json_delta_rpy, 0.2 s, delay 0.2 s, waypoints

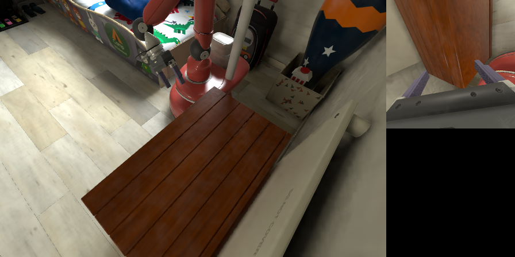R 386 130 609, 1 68 -73, -1 -73 -68, 110. Camera 772 548 1150, -42 -33 -84, -66 75 4

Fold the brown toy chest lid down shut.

{"done": true}
